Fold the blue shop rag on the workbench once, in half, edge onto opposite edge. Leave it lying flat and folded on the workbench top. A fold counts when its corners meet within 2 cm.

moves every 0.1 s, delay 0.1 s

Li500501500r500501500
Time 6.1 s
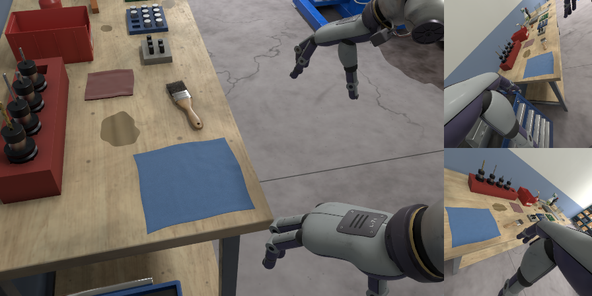C544 R554614417500600500422501563106t516488636i528615637m506616638r482616634 L535611312500600500577500437106t517512636i528385637m505384638r482384634

R493502501500498500500t500506501i499494501m500494500r501494500 L496503507500499500500t500494501i499506501m500506500r501506500
R483506503501495500500t500511501i499489501m500488500r501488500 L490506517501497500500t500489501i499511501m500512500r501512500
R472511505502493501500t500511501i499487500m500488500r501488500 L484511528502494501500t500488501i499513500m500512500r501512500
R464514506502490502500t500512500i499489500m500488500r501489500 L480515535503492501500t500488500i499511500m500512500r501512500
R459516507502488502500t500511500i499490500m500488500r501489500 L477518540503492501500t500489500i499510500m500512500r501512500
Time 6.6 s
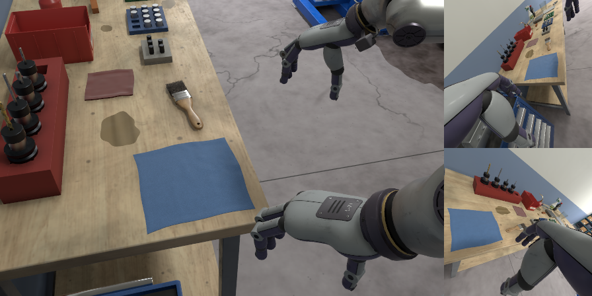C544 R540619419499600502414498552081t517502637i527600638m505601638r484601634 L527616325499600503583502445081t517497637i527400638m505399638r484399634

R458517507502488501500t500511500i499489500m500488500r501488500 L476519541503491501500t500489500i499512500m500512500r501512500
R460518507502488502500t500512500i499490500m500488500r501489500 L477519540504491502500t500488500i499511500m500512500r501512500
R459519507503487502500t500511500i499490500m500488500r501488500 L477520540504491502500t500489500i499511500m500512500r501512500
R460519507503486502500t500510500i499489500m500488500r501488500 L477522539504490502500t500491500i499512500m500512500r501512500
R460521507503486502500t500509500i499490500m500495500r500495500 L477523540504489502500t500491500i500505500m500505500r500505500
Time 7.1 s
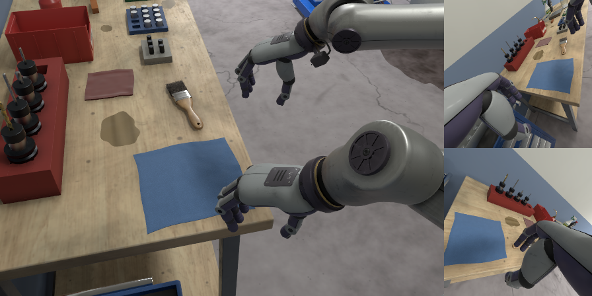C544 R518629423496600505404494529047t517519637i525583638m505582638r485583634 L514627347496600509592507461047t517481637i525418638m506418638r485418634

R462523507503486502500t500502500m500495500r500495500 L478524539504489502500t500498500i500505500m500505500r500504500
R462524507503485502500t500503500 L479525537504489502500t500497500
R463525507503484503500t500500499i500498500m500499500 L479527536504489502500t500500499m500501500
R464527507503484503500t500509499i500495499m500498499 L479529536505488502500t500490498i499507499m500503499
R467529506503484502500t500502500i500500499m500499500 L481531534505488502500t500498500i500501500m500501500
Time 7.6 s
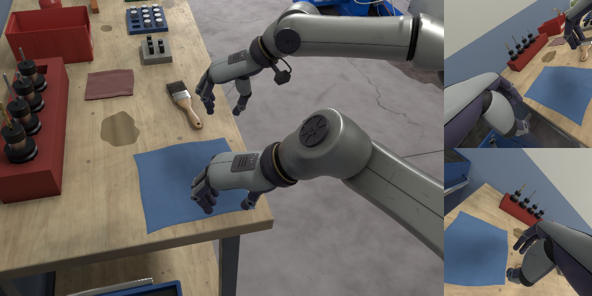C544 R497643426489599509401489500036t517525636i525576638m505579638r486580634 L502641367491598515598512482035t517474636i525424638m506422638r486420634

R469530505503483502500t500505499i500498499m500498499 L483532531504488502500t500494499i500503499m500502499
R472531505503482502500t500498500i500503500m500501500 L484533528504488502500t500503501i500497500m500499500
R475531505503483502500m500501500 L486533525505488503500
R479530504502488502500 L488531522504491502500
R483527504501495501500 L490529518
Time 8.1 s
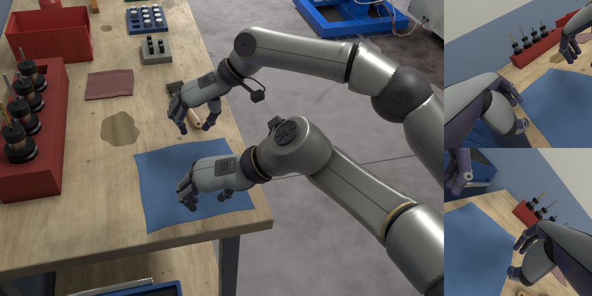C544 R484658428484598509405487473037t517525636i525578638m506579637r486580634 L495657380485597519599515502038t517476637i525422638m505421637r486420634

R489518502 L493519511
R495509501 L497509504
L500500501500500501500
hold
hold
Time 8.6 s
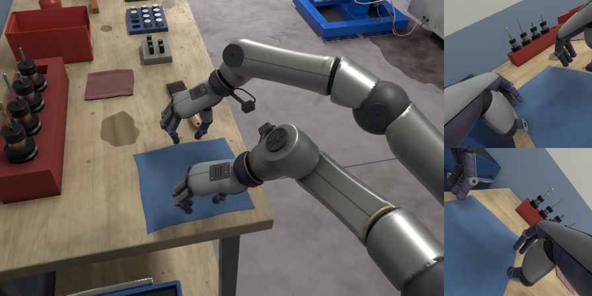C544 R481663429484598510405487472038t517525636i525579638m506579638r486580634 L493662383484597519599516502038t517476637i525422638m506421637r486420634

R498503501 L498503501
R495509502 L496509503
R494514502 L495515504
R495516501 L496516504
R496515501 L497515503
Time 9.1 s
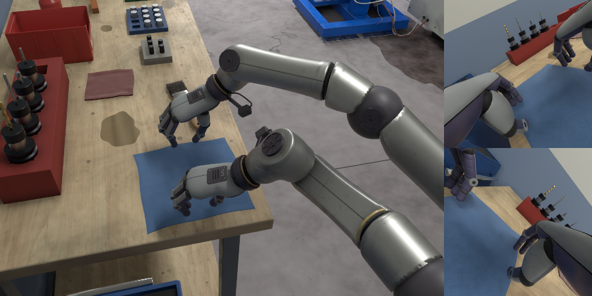C544 R479668430484598510405487472038t517525636i525579638m506579638r486580634 L492667385484597519599516502038t517476637i525422638m505421637r486420634

R498512501 L499511502
R499509501 L500509501
R500505500 L500506500
R500503500 L500507500
hold
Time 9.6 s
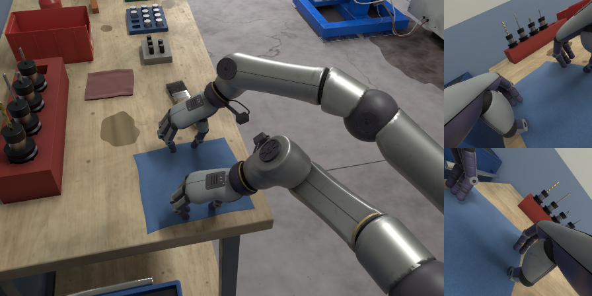C544 R479671430484598510405487472037t516525636i525579638m506579638r486580634 L491670385484597519599515502037t517475636i525422638m505421637r486420634

Rt500499501
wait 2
R503503499500500499500 L502505500500500499500
R507503499501500498500 L507503500500500498500t499502500
R513503498501500496500 L513502500499500496500t498504501
R517504498501500495500t501496500 L518502500499500495500
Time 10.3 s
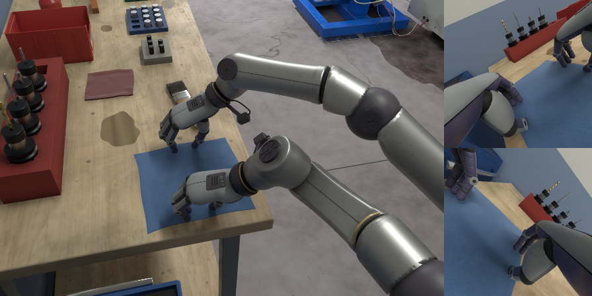C544 R482671430487599511404490472035t515527637i525579638m505579638r486580634 L494670385488597519599512502036t517474636i525422638m505421637r486420634

R517504498501500495500 L517503500500500495500
R515504499501500495500t502494501 L514504500500500495500t499504500
R510504499 L510504500t499504500
R505503499500500498500t502494501 L505503500
Rt502494501 Lt499505501
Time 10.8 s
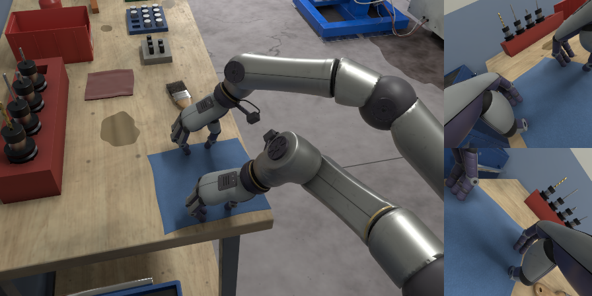C544 R488672429493599513404497472037t516525637i525579638m506579638r486580634 L501671385494598520600505502037t516475636i525422638m505421637r486420634

hold
Rt502495501
Rt502496501r500499500 Lr500501500
R501504500t501503500i500496500m500496500r501494500 L501503500t500496500i500504500m500504500r500505500
R502504501t501505500 L502503501t500495500
R503504501m500496500r501494500 L503503501i500504500m500504500r500505500
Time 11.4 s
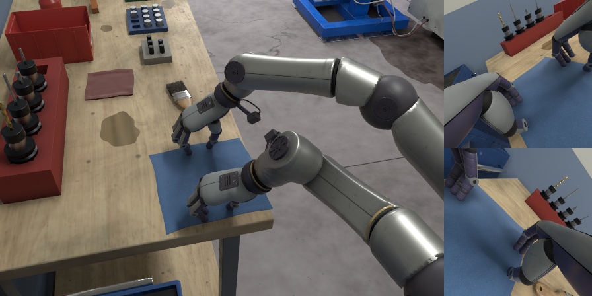C544 R489672429494599513404497472034t516526637i525576638m505576638r486575634 L501671385494598519600505502033t516474637i525424638m506424637r486424634

R503504500t500504500i500496500m500496500r501494500 L502503501t500495500i500504500m500504500r500505500
R502504500t500504500m500496500r501494500 L502503501t500496500i500504500m500504500r500505500
R502504500t500504500i500496500m500496500r501494500 L502503501t500496500i500504500m500504500r500505500
R502503501t501504500i500496500m500496500r501494500 L502503501t500496500i500504500m500504500r500505500
R502503501t501504500m500496500r501494500 Lt500496500i500504500m500504500r500505500
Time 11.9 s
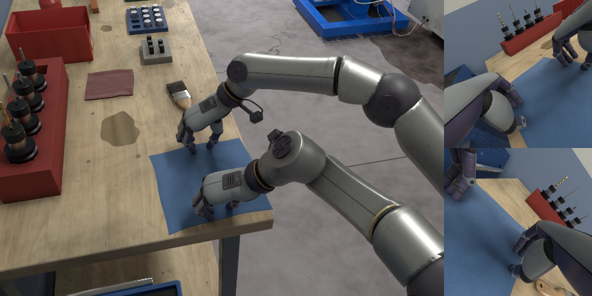C544 R490672430494599513404498472023t516531637i524571638m505570638r487566634 L502671385494598519600505502021t516468637i524430638m506430637r487431634

R502503501t501504500i500496500m500496500r501494500 L501503501t501496500i500504500m500504500r500505500
R502503500t500504500i500496500m500496500r501494500 L502503501t501496500i500505500m500504500r500505500
R502503500t500504500i500496500m500496500r501494500 L502503501t500496500i500505500m500504500r500505500
R502503500t500505500i500496500m500496500r501494500 L502503501t500496500i500505500m500504500r500505500
Rt501505500i500496500m500496500r501494500 Lt500496500i500505500m500504501r500506500
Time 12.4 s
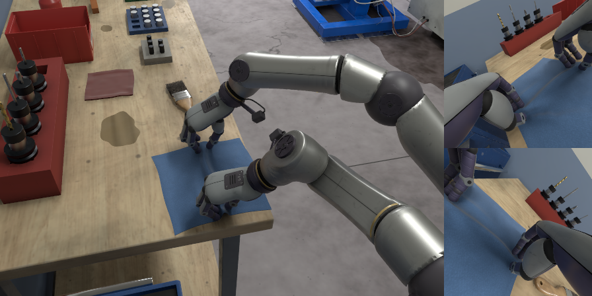C544 R491672430494599513404497472011t516537637i524564638m505564638r488556634 L503671386494598519600506502008t516461637i523438638m506437637r487439634

Rt501505500i500496500m500496500 Lt500496500i500505500m500504501r500505500
R500503500t501506500i500496500m500496500 L501503500t500496500i500505500m500504501r500505500
Rt501506499i500496500m500496500 L501503500500500499500t500495500i500505500m500505500r500505500
Rt500507499i500496500m500496500 Lt500495500i500505499m500505500
Rt500507499i500495500m500495500 Lt500494500i499506499m500505500
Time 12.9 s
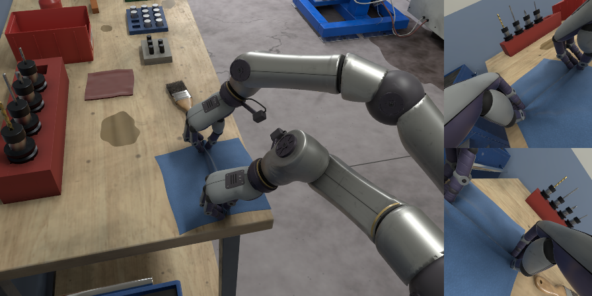C544 R491672430493599513404497472000t516543637i523559638m506558638r488553634 L503671386494598519600506502000t517458638i523442639m505443638r488447634

Ri500495500m500495500 Lt500493499m500505500
Rt500505500i500495499m500495500 Lt500496499i500505499m500503500
R500500500t501510497i500494498m500497499 L501500500t502479492i499513495m500506497
R501494500t503526490i499485494m500492496 L501494500t504464484i498521491m500510494
R500486500t505540480i498477489m500487492 L500486500t505455476i498527487m500513492
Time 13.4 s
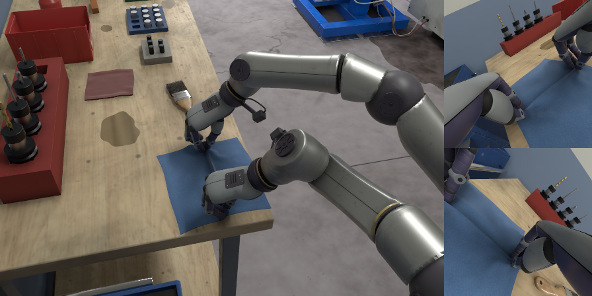C544 R491670430493599513404497472000t516544638i523557638m506556639r488553634 L504669386495598519600505502000t517457638i523443639m505445638r488447634

R500479500 L500480500t504462482i498523490m500510494
R499480500t504531486i498481492m500490494 L500480500t503470488i498519493m500508496
R499482500t503523490i499486494m500492496 L499482500t502477491i499515494m500506497
R499489500t502521492i499487495m500493496 L499489500
R500495500 L500495500t502476491
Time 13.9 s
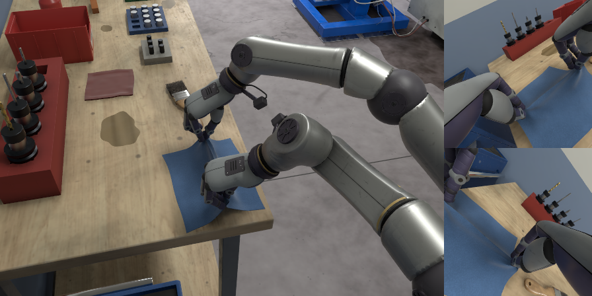C544 R491662430493599513404497472000t517544637i523557639m505556639r488553634 L504660386495598519600505502000t517457638i523443639m505445638r488447634

hold
hold
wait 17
R500506500 L500504500
R500512500 L500509500
R500516500 L500511500
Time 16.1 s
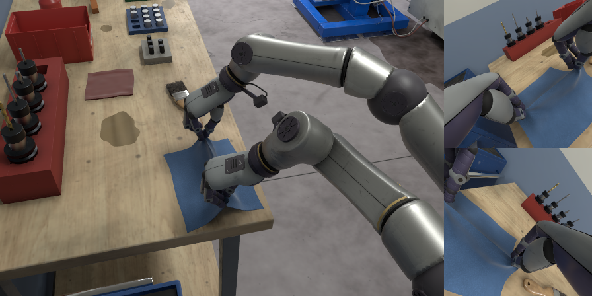C544 R491663430494599513404497472000t517544637i523557639m506556639r488553634 L503662386495598519600505502000t517457638i523443639m506444638r488447634

R500516500 L500511499
R500516500 L500510500
R500513500 L500509500
R500509500 L500507500
R500506500 L500504500
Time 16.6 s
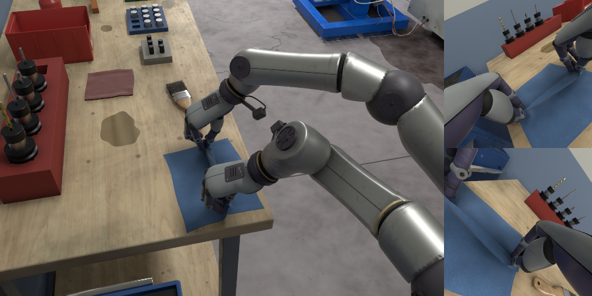C544 R491671430494599513404497472000t517544637i523557639m506556639r488553634 L503667386495598519600505502000t517457638i523443639m506444638r488447634

L500502500
hold
Rt503525490i499484494m500491496
Rt503529487i498482492m500490495
Rt503530487i498481492
R500500500t502519492i499491496m500498497r499506500
R500499500t501497498i501510501m500511500r498517501
